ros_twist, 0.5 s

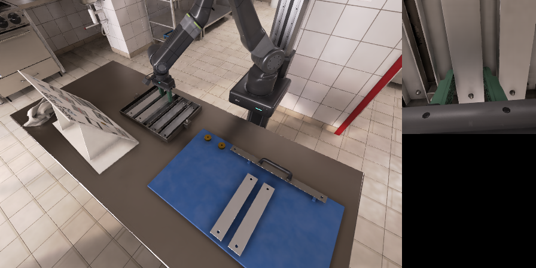R 429 -352 906, 0 0 -100, -2 -100 0, 39. Base. Camera 923 223 1510, -51 -37 -78, -57 82 -2

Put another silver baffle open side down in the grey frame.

twist: {linear: {x: 0.001, y: 0.000, z: -0.001}, angular: {x: 0.00, y: 0.01, z: 0.02}}
gripper: {position: 0.054}
cmd_vel: {linear: {x: 0.000, y: 0.000}, angular: {z: 0.000}}
